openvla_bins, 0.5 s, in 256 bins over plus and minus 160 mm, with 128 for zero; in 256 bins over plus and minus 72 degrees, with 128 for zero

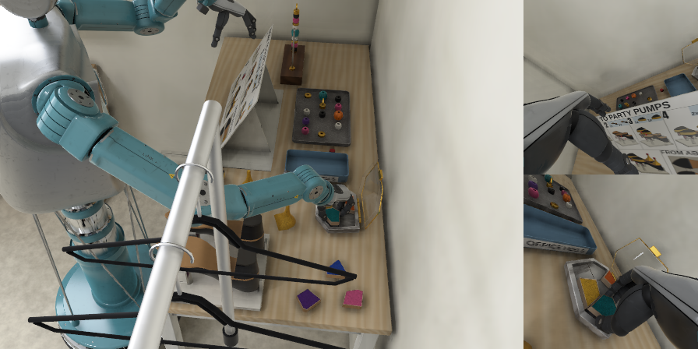R 193 106 1329, 1 68 73, 87 -36 33, 34, tips 15 22 124, 21 71 125, 4 71 125. L -79 -384 1374, 0 70 72, -91 30 -30, 96, tips 15 12 123, 21 -106 124, 4 -106 125. Base. Camera 1064, 0 -70 -72

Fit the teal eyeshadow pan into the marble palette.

126 130 130 128 128 128 90 127 119 130 128 134 129 128 131 129 128 128 128 128 128 128 255 128 128 128 128 128 128 128 128 128 128 128 128
